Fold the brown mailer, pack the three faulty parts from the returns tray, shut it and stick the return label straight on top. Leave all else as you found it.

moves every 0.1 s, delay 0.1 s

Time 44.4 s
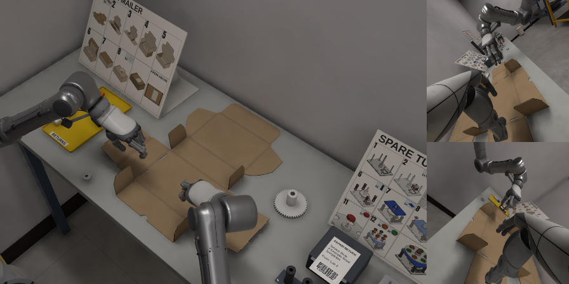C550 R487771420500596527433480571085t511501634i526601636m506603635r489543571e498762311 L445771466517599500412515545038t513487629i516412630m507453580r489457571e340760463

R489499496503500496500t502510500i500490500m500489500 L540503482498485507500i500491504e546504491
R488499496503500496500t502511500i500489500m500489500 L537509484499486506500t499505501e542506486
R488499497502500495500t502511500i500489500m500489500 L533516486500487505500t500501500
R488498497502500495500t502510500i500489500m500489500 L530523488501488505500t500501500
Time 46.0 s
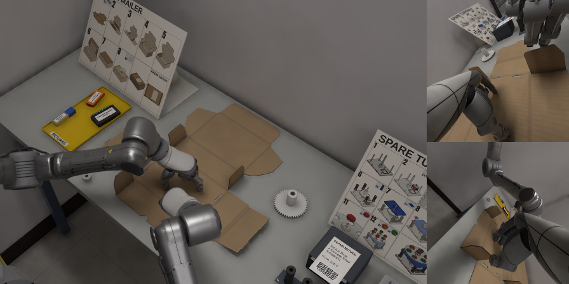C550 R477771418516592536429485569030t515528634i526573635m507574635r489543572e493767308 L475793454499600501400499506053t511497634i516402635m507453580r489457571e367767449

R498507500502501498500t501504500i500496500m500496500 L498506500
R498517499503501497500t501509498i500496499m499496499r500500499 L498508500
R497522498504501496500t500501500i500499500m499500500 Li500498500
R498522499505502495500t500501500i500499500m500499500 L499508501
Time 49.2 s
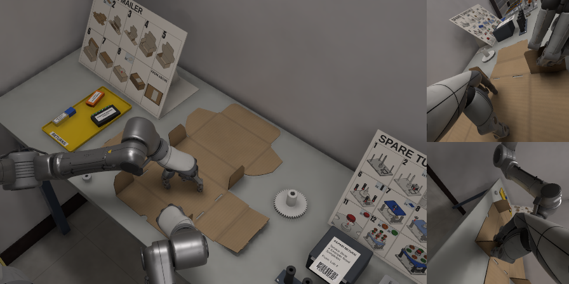C550 R476786417526586545430485570000t517542634i525557635m507558636r489544569e480776299 L475793454499600500400499506051t511494634i516403635m507453579r489457569e367767449

Rt502517493m500491495r500500497
Rt501517493r500500497
Rt501517494r500500497
Rt501517494r500501497
Rt501517494r500501497
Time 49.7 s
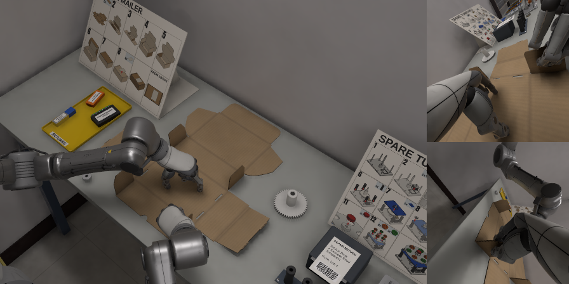C550 R476786417526586545430485569000t517543634i525557635m508558635r489544565e481776299 L475793454499600500400499506051t511494634i516403635m507453579r489457569e367767449

R500498502498500502500t501517494r500501497
R504495505494499506500t501517494
R507492508490497510500t501517494r500501498
R508492510488496512500t501517494
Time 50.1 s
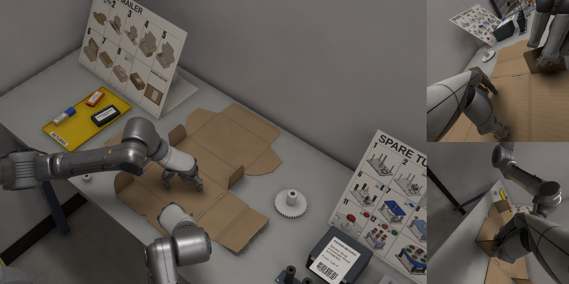C550 R477785418520590540430485569000t517543634i525557635m508558635r489545561e487772304 L475793454499600501400499506051t511494634i516403635m507453579r489457569e367767449

R509493511488497512500t501517494r499502499
R509493512488497511500t501517494 Lt500500499i500502500
R509494513488497511500t501517494m498490496 Lt500497500i501505501m500500498r500500499
R510495513488497512500t501517494 Lt500495500i501508501m500500497r500499497
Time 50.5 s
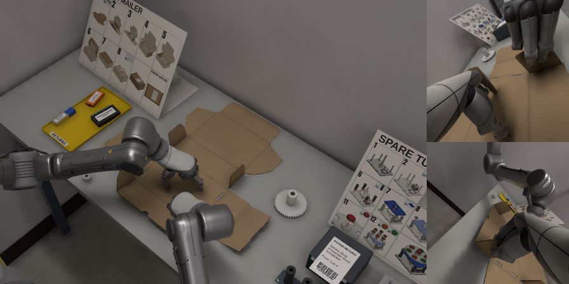C550 R480783422500598520428486568000t517543634i525557635m507558636r488547560e496764315 L476793454499600501400499506052t511494634i515400635m507453579r489457569e368767449

R511496513488497512500t501517493 Lt500497500i502507501m500500497r500500497
R511498514488497511500t501517494m499490495 Lt500499500i502506501m500500497r500499497
R511500515488497511500t501516494 Li502505501r500500499
R512503515488497511500t500516494 Lt500501500i502504501
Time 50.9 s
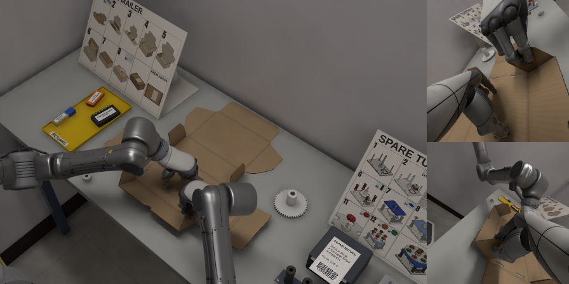C550 R484782427482598502427485567000t517544634i525557635m506558636r488547560e501757329 L475793455499600501400499506052t511494634i515399635m507453575r489456566e368767449

R512505515488497511500t500516494 Lm500500501r500500502
R511507514488497511500t500515494 Lm500500502
R510509514488497510500t500515494 Lr500500502
R510512513488497510500t500515494m500489494 Li502503501m500500502
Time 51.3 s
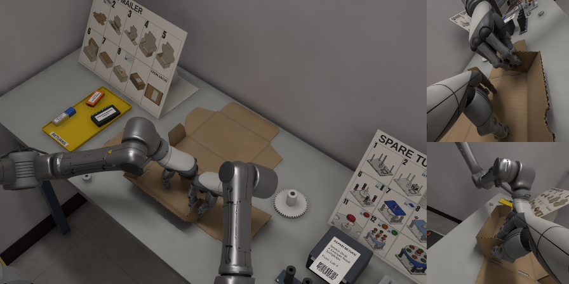C550 R487783431467593485427485566000t518544634i525558635m506558636r488547560e502750344 L475793455499600501400499506051t511494634i515399635m507453576r489456567e367767449

R508511511490497508500t500515494i499492497 Lt500502500r500501501
R503507506t499514495 Lr500500501
Rt499514495 Lm500500501r500500501
R500502499t499514495
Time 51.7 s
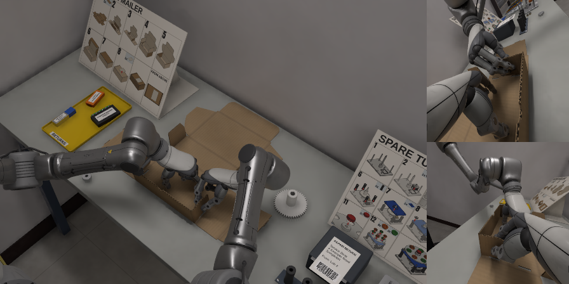C550 R490786434459587473426485565000t518544634i526558635m508558636r488547560e501746353 L475793455499600501400499506052t511494634i515399635m507453577r489456569e367767449

R500502499500500500500t499515494i498493497 Lm500500501r500500501
Rt499515494
Rt499515494 Lt500501500i502504500
Rt499514495m498489494
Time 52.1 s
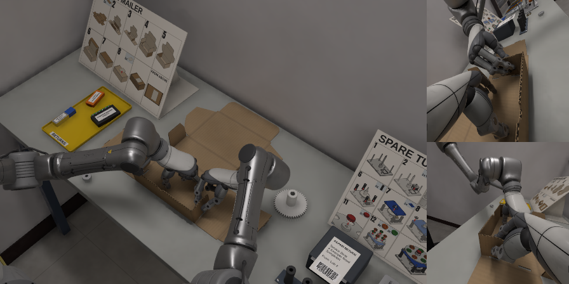C550 R490786434459587473426485565000t518544634i525558635m508558636r488547560e500746353 L475793455499600501400499506052t511494634i515399635m507453578r489456570e367767449

Rt500509497i499495498m499493496 Lr500500499
Rt500501500i500499500m500499500
Rt500499500i500501500m500501500
Li501504501
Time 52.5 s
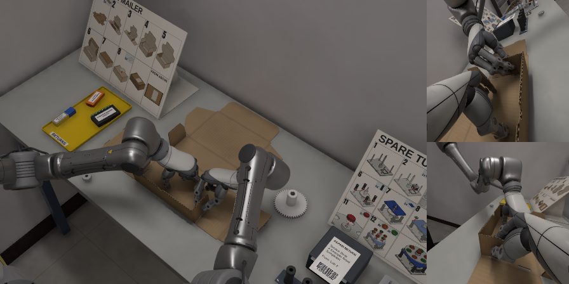C550 R490786434459587473426485565000t517543634i526559635m508559637r488547560e500746353 L475793455499600501400499506052t511494634i515399634m507453578r489456569e368767449

Ri500501500m500501500 Lr500500501
Rt500499500i500501500m500501500 Lt500502500
Rt499496500i500504500m500504500
Rt499491500i500508500m500509499r500498504 Li502503501
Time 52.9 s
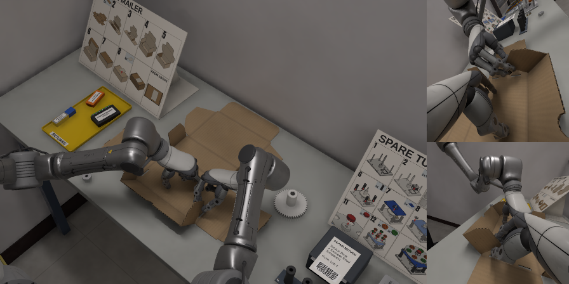C550 R490786434459587473426485565004t517541634i526561635m508561636r488547560e500746353 L475793455499600501400499506052t511494634i515399635m507453578r489456570e367767449

Rt498489500i500510500m499511499r500499505
Rt498489500i500510500m499510499r501499506
Ri500506500r501499506
hold
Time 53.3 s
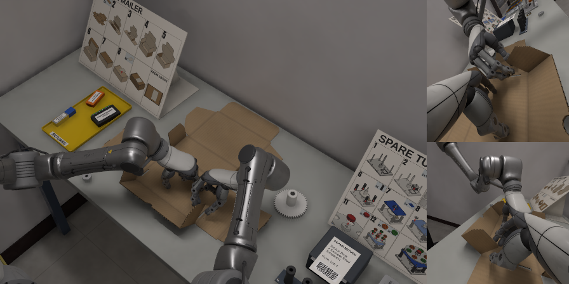C550 R490786434459587473426485565029t515528634i526573635m507573635r489545568e500746353 L475793455499600501400499506052t511494634i515399635m507453578r489456570e367767449

Rr500498504
hold
hold
hold
R503499503502501498500
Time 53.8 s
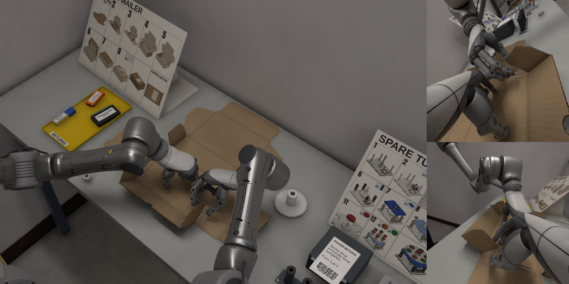C550 R490786434460588474426485565030t515528634i526574635m507574635r489543571e500746353 L475793455499600501400499506052t511494634i515399635m507453578r489456570e367767449

R510495511508502493500
R516493517512503489500
R518492522514503488500
R518494525514503488500m500503501
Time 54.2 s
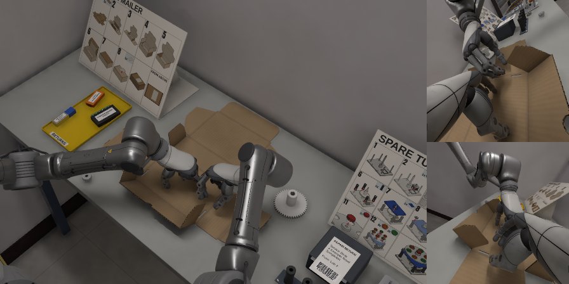C550 R497785441471595489426485566030t515528634i526574635m507573635r489543571e502745353 L475793455499600500400499506053t511495634i515399635m507453578r489456570e367767449

R521496526514504488500m500501500
R523498527513505488500
R524500528512505488500
R524503528510504490500
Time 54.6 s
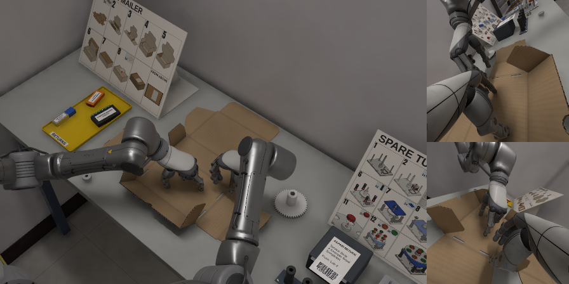C550 R507784454487599508428485567030t515528634i526574635m507574635r489543571e501743356 L475793455499600501400499506053t511495634i515399635m507453578r489456570e367767449

R522505525506502494500
R516505519503501497500
R507502510
hold
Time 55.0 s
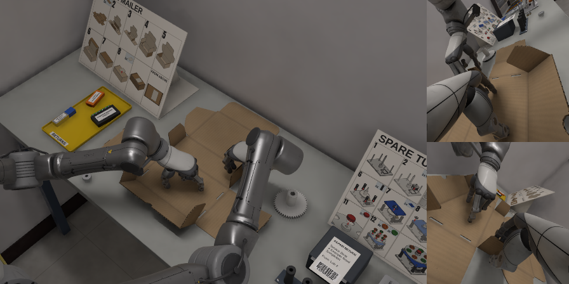C550 R515786463493599514428485568030t515528634i526574635m507574635r489543571e499738364 L475793455499600501400499506053t511495634i515399635m507453578r489456570e367767449

R500499499
hold
Rt500502500i500497500m500498500
Rt501504500i500495500m500496500
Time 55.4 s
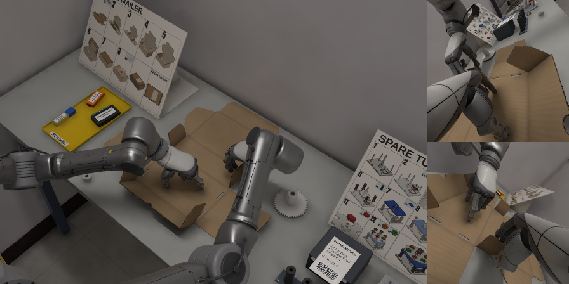C550 R515786462493599514428485568030t515528634i526573635m507574635r489543571e499738364 L475793455499600501400499506053t511495634i515399635m507453578r489456570e367767449

Rt501504500i500495500m500496500
Rt501504500i500495500m500496500
Rt501503500i500495500m500496500
Rt500503500i500495500m500496500
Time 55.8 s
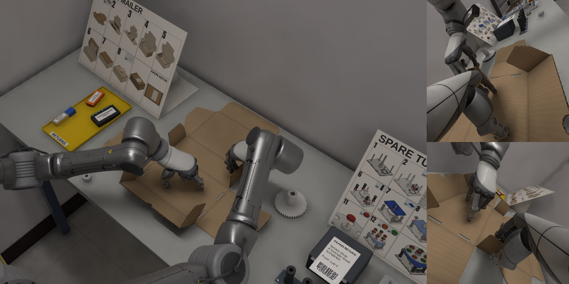C550 R515786462493599514428485568017t516533634i526566635m507568635r489543571e499739364 L475793455499600501400499506053t511495634i515399635m507453578r489456570e367767449

Rt500503500i500495500m500496500
Rt501503500i500495500m500496500
Rt501503500i500495500m500495500
Rt501503500i500494500m500495500
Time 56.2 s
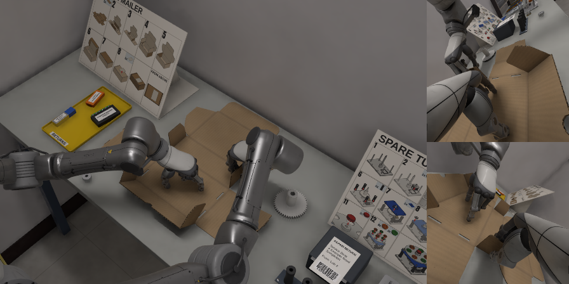C550 R515786462493599514428485568008t516537634i526560636m507562635r489543571e499739364 L475793455499600501400499506053t511495634i515399635m507453578r489456570e367767449

Rt501503500i500494500m500495500
Rt501503500m500495500
Rt501503500m500495500
Rt500501500i499497499m500499500
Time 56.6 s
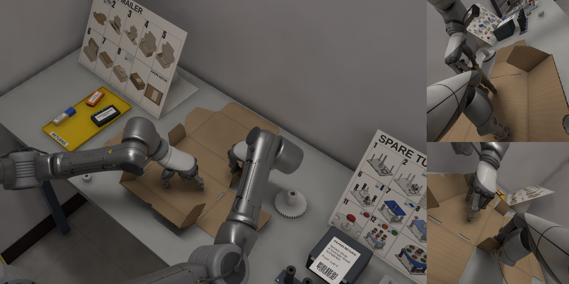C550 R515786462493599514428485568001t517539634i526555636m507557636r489543571e499738364 L475793455499600501400499506053t511495634i515399635m507453578r489456570e367767449

Rt500507498i498495498m500498498r500501499
Rt501514495i498492497m499496497r500500497
Rt501517494i498491497m499494497r500500497
Rt501515494r500500497
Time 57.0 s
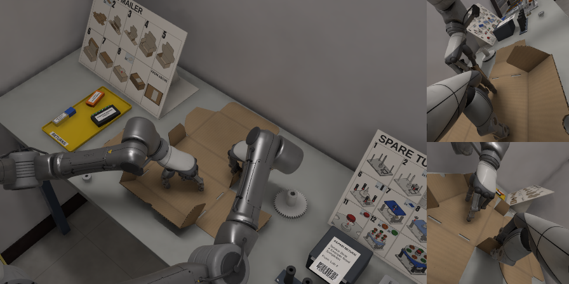C550 R515786462493599514428485568000t517541634i526555636m506556634r489543569e499739364 L475793455499600501400499506053t511495634i515399635m507453578r489456570e367767449

Rt501515494i497490496m500494497r500500497
Rt501516494r500500497
Rt501516494r500500497
Rt501516495r500501497
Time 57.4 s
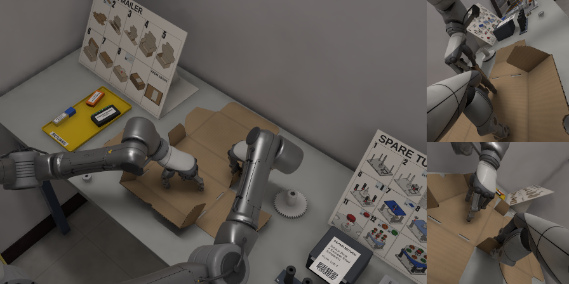C550 R515786462493599514428485568000t517540634i526554636m507556634r489543565e499739364 L475793455499600501400499506053t511495634i515399635m507453578r489456570e367767449

Rt501516495r500501497
Rt501516495
Rt501516494r500501498
Rt501516494
Rt501516494r500501499
Rt501516494r500502499
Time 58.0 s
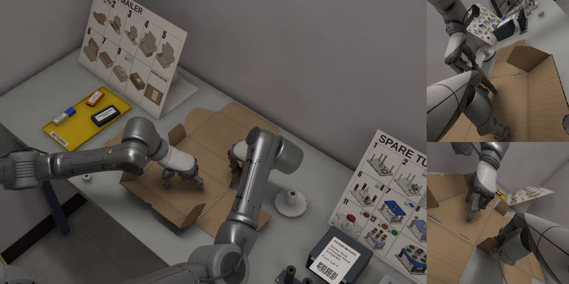C550 R515786462493599514428485568000t517541634i526554636m507556634r489546560e499739364 L475793455499600501400499506053t511495634i515399635m507453578r489456570e367767449

Rt501516494
R496496495504500497500t501516494
R492492490508500492500t501516494
R489491487510500491500t501516494
R487492486511500491500t501516494m499495498
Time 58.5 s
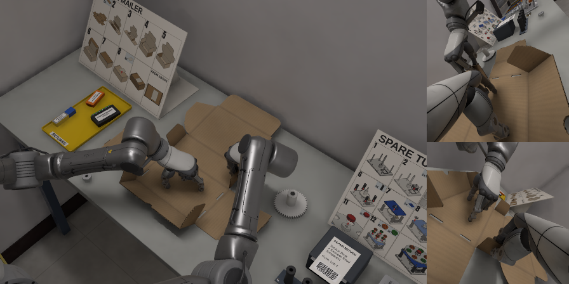C550 R513784460502597523427486567000t517541634i526554636m507556634r489547560e501746353 L475793454499600501400499506053t511496634i517400635m507453578r489456570e367768448

R486493486511500491500t501516494
R486495486510500492500t501516494
R486497486509500492500t501516494
R485500486509500493500t501516494
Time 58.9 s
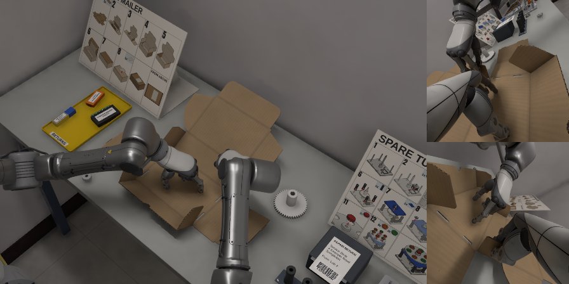C550 R508782454517590540425486565000t517540634i526554636m507556634r489547560e500755339 L475793454500600500400500507054t511496634i518400635m507453578r489456570e367768448

R485504486508500494500t501516494
R486507486508500494500t501516494
R487510487507500494500t500516494
R487512487507500494500t500516494
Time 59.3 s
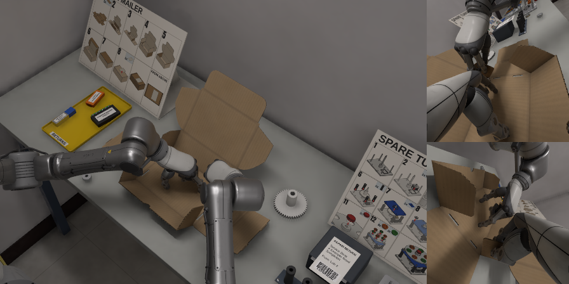C550 R504783449525584549424485564000t517541634i526554636m507556635r489547560e496763328 L475793454500600500400500507054t511496634i518400635m507453578r489456570e367768448

R488515488505500495500t500516494
R489516490503500497500t500516494
R493512494502499499500t500516494
Rt500516494
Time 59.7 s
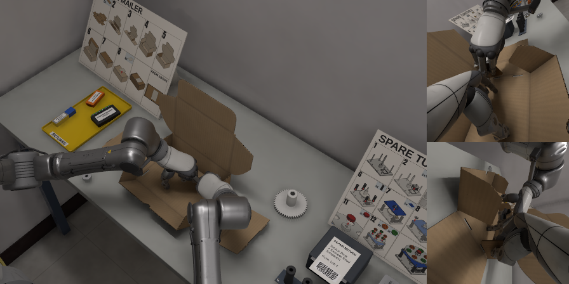C550 R500787445529578555423485562000t517541634i526554636m507556635r489547560e492768321 L475793454500600500400500507053t511496634i518400635m507453578r489456570e367767449

Rt500516494
Rt500516494
Rt500517493i497490496 L498506501
Rt502527487i495485493m499490494r500499501 L498496499
Rt502532485i494482492m499487493 L499483497501497502500
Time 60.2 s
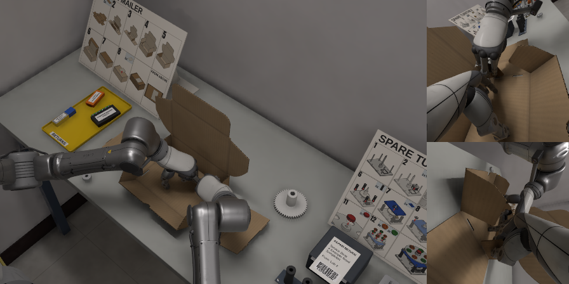C550 R500788446529578555423485562000t517542633i526554636m506556634r489546561e492768321 L475792454498600500400498506053t511496634i517402636m507453578r489456570e367767449

R498503500t502532485 L499475495500492499500t500501500i499501500m500500502r500500502
Rt502531485i494481491r500500499 L496476492500487496500
Rt502531484 L494479492500484495500
Rt502532485 L495479492499483495500
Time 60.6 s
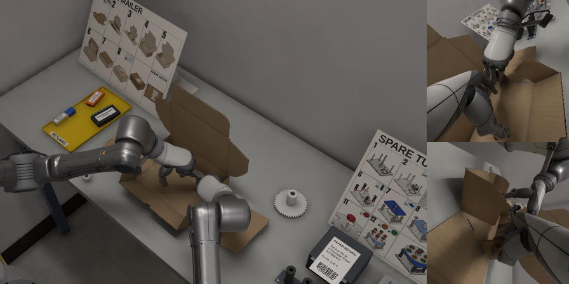C550 R500788445529578555423485562000t517541633i527553635m508555634r489546560e492768321 L474783451504600500401504489053t511497634i516402635m507453580r489456572e368770446

Rt502532485i493483492 L495482491500482496500
Rt502532485 L495484491501482496500e501503494
Rt502532485m497488494 L496487489501482496500e502499499
Rt502532484 L497488489501482497500e505496503
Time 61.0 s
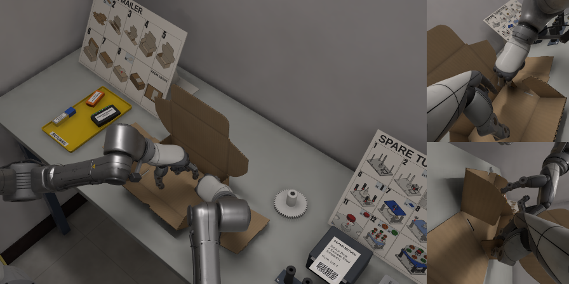C550 R500788445529578555423485562000t517542633i526554636m507556634r489546560e492768321 L473775447510599502408510462053t511497634i516402635m507453580r489456572e368772442

Rt502531484i494482491 L498490487502482498500e508492507
Rt502531484m502487492 L498492487503482499500e512492504
Rt502531485 L498494487502482499500e515492501
Rt502531485 L498494486502482499500e517489504
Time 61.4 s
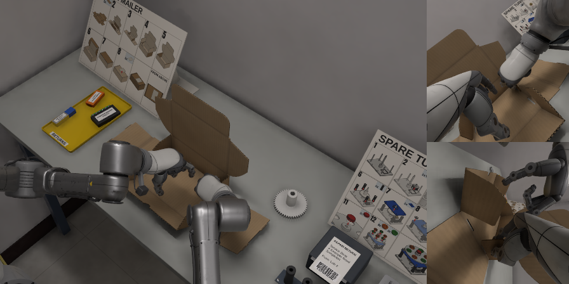C550 R500788446529578555423485562000t517542633i527554635m503555634r489546560e492768321 L472772442512599508423514438053t511497634i516402635m507453580r489456572e372769443

Rt501531485 L496497485503484499500e516489504
Rt501531485 L493502485503486499500e511497496
Rt501531485i493482491 L488511482503491499500e500507489
Rt501531485i493481491 L483520478503496498500e489514488
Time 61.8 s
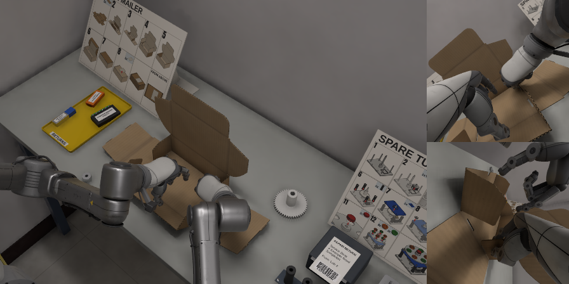C550 R500788446529578555423485562000t517542633i527554635m504556634r489546560e492768321 L469773435512598515437519424053t511497634i516402635m507453580r489456572e376768442

Rt501531485 L484527482503499498500
Rt501531485m502486492 L489530489504500498500
R499502500t500531485 L501523502503500498500
Rt500531485 L512512514502500498500
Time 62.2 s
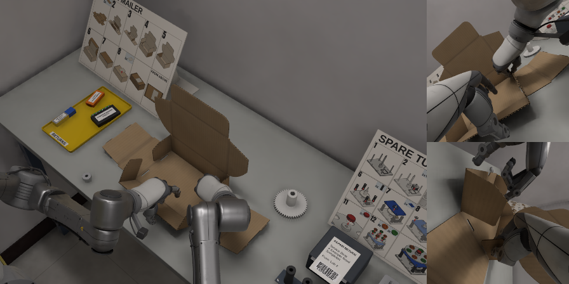C550 R500788445529578555423485562000t517542633i524554636m504556634r489546560e492768321 L465784431515597521439526425053t511497634i516402635m507453580r489456572e369774439

R500502500500499500500t500531485 L515499516502499498500
R500502499500497500500t499531485i495480490 L512487511502497498500e513491505
R500502499499496500500t499530485 L511483508502496498500t500499500
R499502500499495500500t499531485 L511485508502495498500t500498500
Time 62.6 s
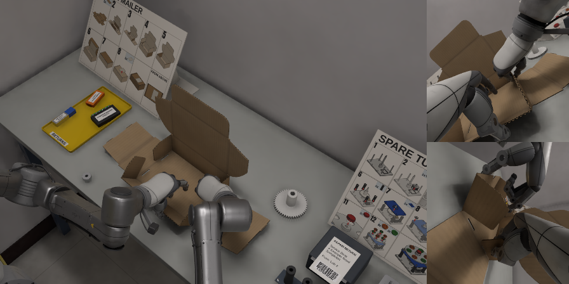C550 R500788445527578556421485559000t517542633i526554636m504555634r489546560e493766321 L472781436517596524443530423055t511499634i516402635m507453580r489456572e374771440

R499503500500495501500t499531485 L511489509501495499500
R499503500500496501500t499531485 L510493509500496500500t500497500
R499503500499496500500t499531485 L510495509500497500500t501495501
R498503500499497500500t498531485 L509497510500497500500
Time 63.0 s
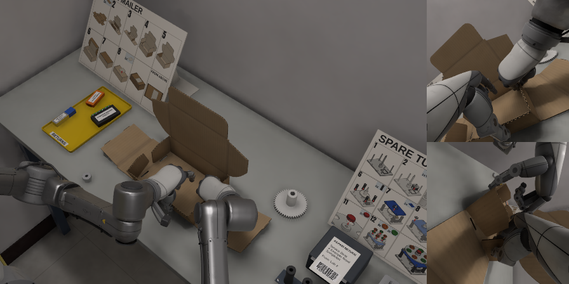C550 R500788445524578557417485554000t517542633i526554636m504555634r489546560e496764321 L476778440516595526448530420057t510500633i516402635m507453580r489456572e379768439

Rt498531485i493480490m501488493 L505498508t501493501
Rt498531485 Lt501491501
Rt498531485m502487492 L500499501t501490501
Rt498531485m503486492 Lt501489501
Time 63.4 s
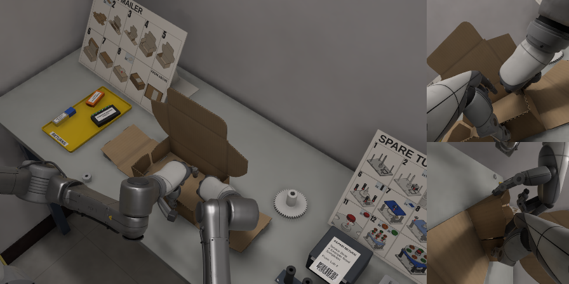C550 R500788445523578558417485553000t517541633i526554636m504555634r489546560e496764321 L478778442515595526449530419057t510501633i516402635m507453580r489456572e381767439

Rt497531485i493479490m502488493 Lt502489501
Rt497531485m498493497 Lt502489501
Rt497531485
Rt497531485m499492496 Lt501490500
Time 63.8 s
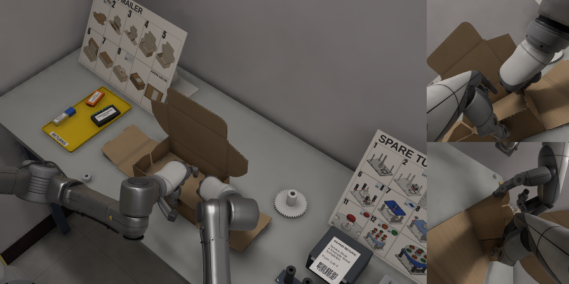C550 R500788445523578558417485553000t517542633i526554636m507555634r489546560e496764321 L478778442515595526449530419054t511497634i516402635m507453580r489456572e381767439

Rt497531485m499491495
Rt497531485
Rt497531485
Rt497531485
R497503499502499499500t497531485 L499499500500500499500
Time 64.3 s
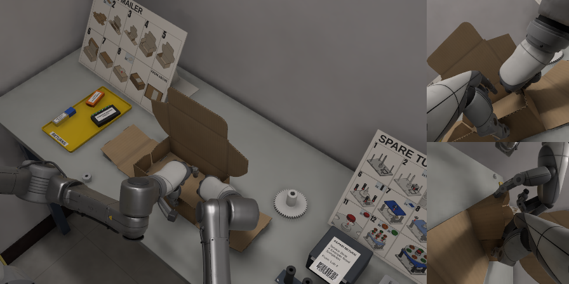C550 R501788445523578558417485553000t517542633i526554636m507555634r489546560e496764321 L478778442515595526449530419052t511496634i516402635m507453580r489456572e381767439

R496504499506501496500t497531485 L499500500499500498500
R496505498510502493500t497531485 L499500500498500498500t501493501
R496505498512502492500t497531485 L499500501498500498500
R496504498512503492500t497531485 L499500501498501497500t501494501
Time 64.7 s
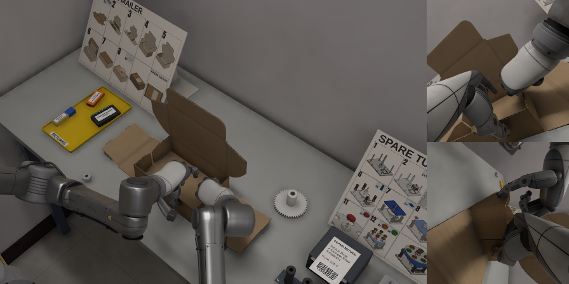C550 R500789445531568567417486553000t517541633i526554636m507555635r489546560e491769316 L478778442517596524450530419052t511495634i516402635m507453580r489456572e380768439

R496504499512503492500t497531485
R496504499512503492500t497531485 L498500501498500498500t501495500e497499504
R496504498512503492500t497531485i494480490 L498500501498500497500
R497505498509502493500t497531485 L496499500498501498500
